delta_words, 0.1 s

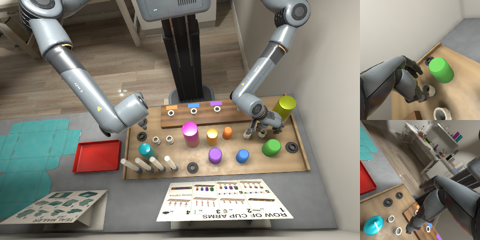R -249 634 340, 1 100 1, -42 0 91, 96, tips 17 -13 122, 29 106 123, 6 107 125, -18 107 121. L 279 846 332, 1 100 0, -100 1 9, 50, tips 17 -14 124, 27 -80 125, 6 -80 125, -16 -80 121. Base. Camera 948, -12 89 43, 99 14 0

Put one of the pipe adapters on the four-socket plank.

R right 0t500500500m500500500r500500500 L up 1 tipaway 0 open 4t500503500i500497501m500500500r500501500
